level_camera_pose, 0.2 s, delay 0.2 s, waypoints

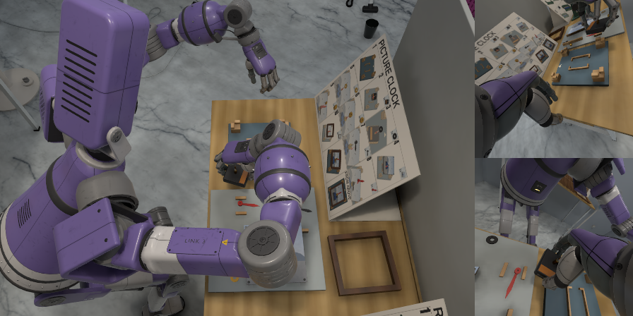R -35 967 515, 0 100 0, -95 0 31, 57, tips 15 12 124, 23 84 125, 6 84 125, -10 43 56. L 31 966 819, 0 100 0, -65 0 76, 30, tips 15 -24 124, 21 -69 126, 4 -69 125, -12 -70 122. Base. Camera 1043, -3 86 50, 100 4 0
R491742379500600500405500531057t500500500i500500500m500500500r500500500 L508742455500600500435500576030t500500500i500500500m500500500r500500500 B500500500

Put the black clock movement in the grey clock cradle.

R493741382500600500419500558042t501517498i499491499m500490498 L508741455500600500436500577030
